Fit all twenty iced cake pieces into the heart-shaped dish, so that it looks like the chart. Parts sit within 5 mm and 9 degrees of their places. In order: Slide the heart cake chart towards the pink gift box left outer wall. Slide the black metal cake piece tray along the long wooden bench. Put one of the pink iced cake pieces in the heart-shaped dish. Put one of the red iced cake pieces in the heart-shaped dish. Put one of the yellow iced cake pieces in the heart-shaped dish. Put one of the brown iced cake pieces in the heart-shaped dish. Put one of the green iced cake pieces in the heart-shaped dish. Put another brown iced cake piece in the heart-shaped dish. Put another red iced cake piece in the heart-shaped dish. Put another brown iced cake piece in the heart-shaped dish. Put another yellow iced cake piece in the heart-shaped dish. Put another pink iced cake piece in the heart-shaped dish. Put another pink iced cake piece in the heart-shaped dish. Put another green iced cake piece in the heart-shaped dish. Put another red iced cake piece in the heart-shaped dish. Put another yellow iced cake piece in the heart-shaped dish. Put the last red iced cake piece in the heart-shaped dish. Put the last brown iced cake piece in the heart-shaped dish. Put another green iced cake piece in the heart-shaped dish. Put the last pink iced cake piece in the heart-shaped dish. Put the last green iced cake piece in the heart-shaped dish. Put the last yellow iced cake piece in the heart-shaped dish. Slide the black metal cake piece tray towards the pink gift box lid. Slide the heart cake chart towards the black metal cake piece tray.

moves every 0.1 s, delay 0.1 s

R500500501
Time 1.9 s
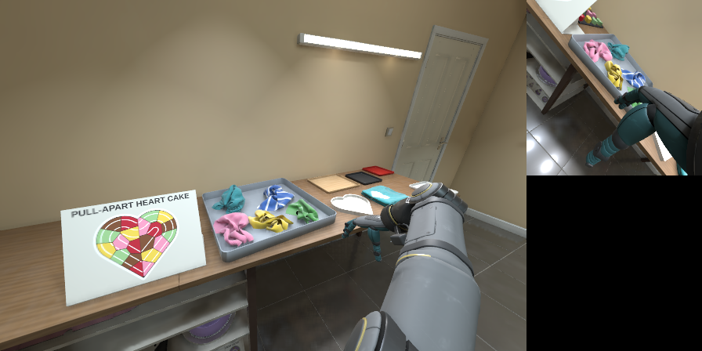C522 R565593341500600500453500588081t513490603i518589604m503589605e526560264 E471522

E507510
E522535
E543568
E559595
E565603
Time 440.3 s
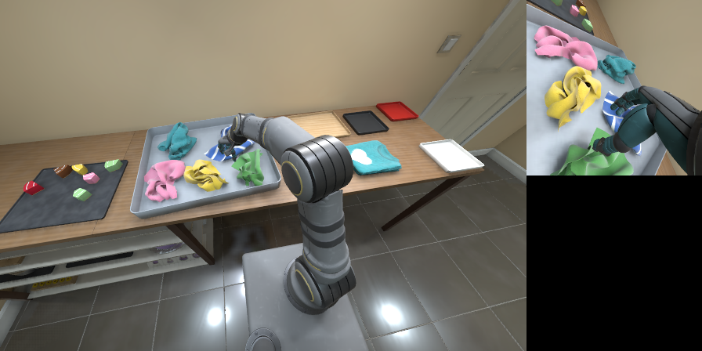C552 R460627371500600500426500567054t512506604i518573606m504573605e516554291 E490552

R435500483500492500500t500499500i500501499
R439500484500492501500i500501500
R445500485500492501500i500501500
R458499488500494501500
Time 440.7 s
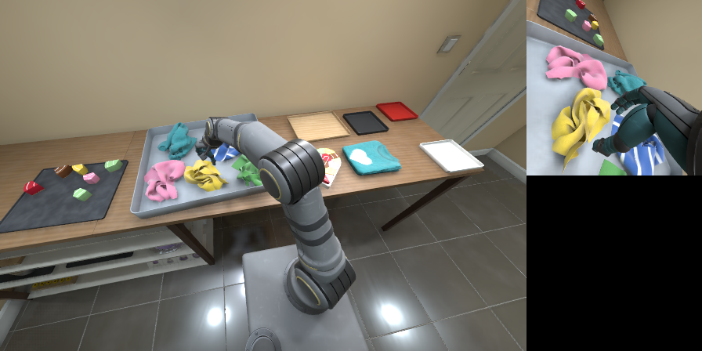C552 R440628366500600500420501561056t512505604i518574605m504574605e507557292 E490552

R470500492500496500500
R483500495
hold
hold
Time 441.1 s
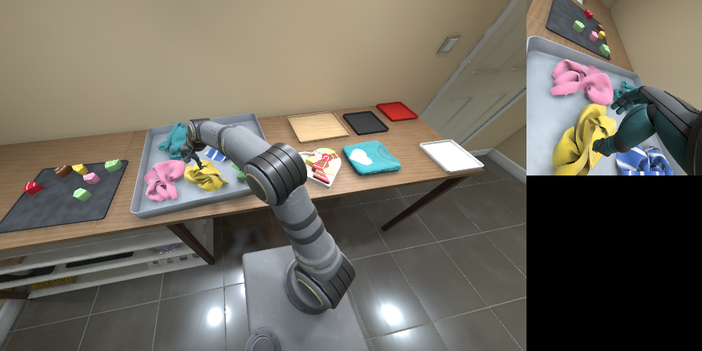C552 R429628363500600500417501556057t512505604i518574605m504574605e502561294 E490552

hold
R501499501
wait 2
B500503500
B501508500
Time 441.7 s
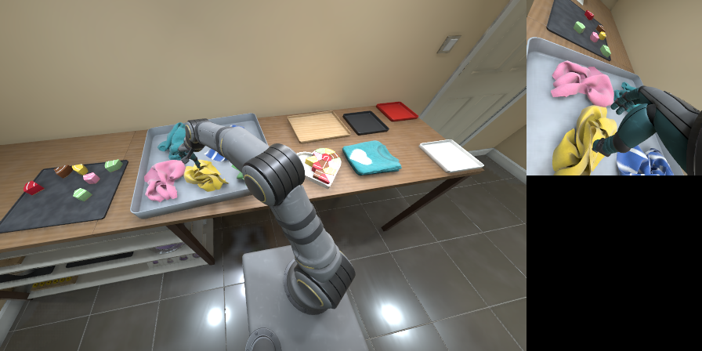C552 R428628363500600500417501556057t512505604i518574605m504574605e501561294 E490552

B502515500
B504522500
B505528500
B505534500
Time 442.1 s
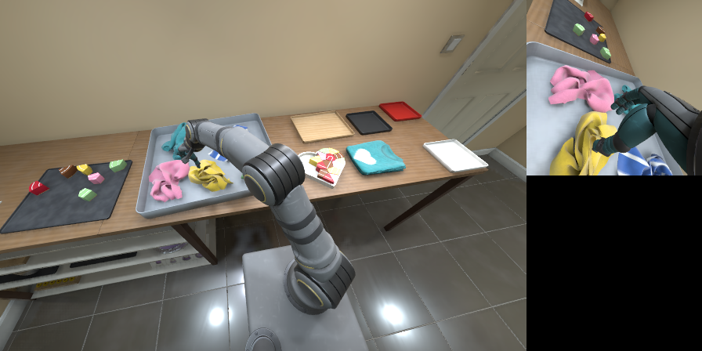C552 R428628363500600500417500556057t512505604i518574605m504574605e502561294 E490552

B506539500
B507545500
B508550500
B508555500
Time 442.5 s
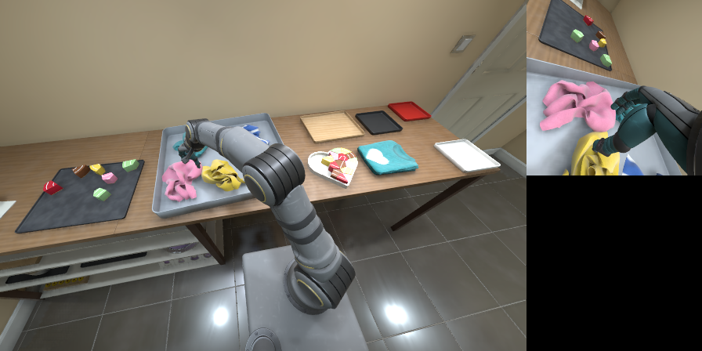C552 R428628363500600500417500556057t512505604i518574605m504574605e504561294 E490552

B509560501
B509564501
B510567500
B511570500
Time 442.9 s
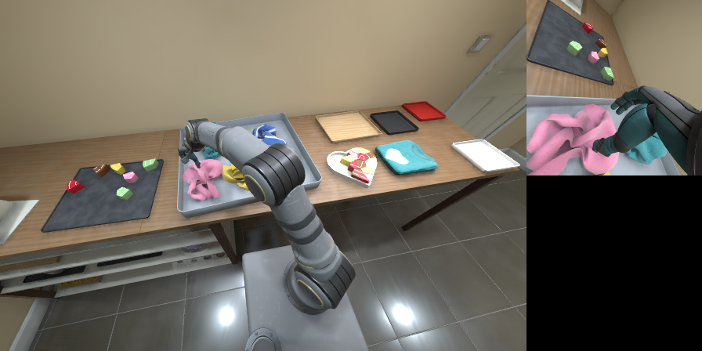C552 R428628363500600500417500556057t512505604i518574605m504574605e505561294 E490552

B511573500
B511575500
B511577500
R501499500 B512578500
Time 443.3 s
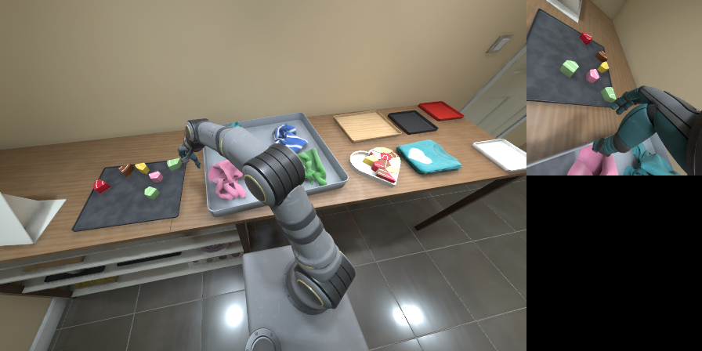C552 R428628363500600500417500556057t512505604i518574605m504574605e505561294 E490552

B512578500
B512578501
B511577501
B511576500
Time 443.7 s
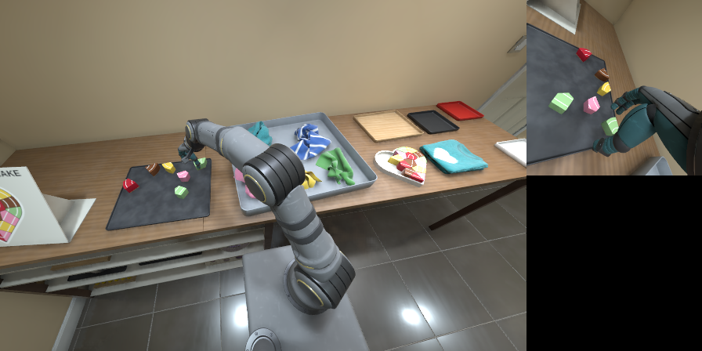C552 R428628363500600500417500556057t512505604i518574605m504574605e505561294 E490552

B511574500
B511572500
B511569500
B510566500
